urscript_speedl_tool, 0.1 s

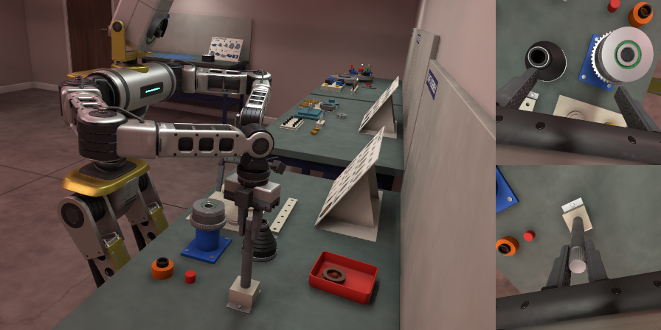R 33 448 773, 0 100 0, 87 0 -49, 20. L 10 469 1032, -9 91 -41, -98 0 22, 110. Base. Camera 632, 2 35 94, 100 -7 0

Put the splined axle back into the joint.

speedl(in_tool([0.000, 0.000, 0.000, 0.00, 0.00, 0.00]), a=5) # right
rq_move(255) # right
speedl(in_tool([-0.151, -0.147, 0.017, -0.08, 0.64, 0.12]), a=5) # left
rq_move(0) # left
set_base([0.000, 0.000, 0.00])
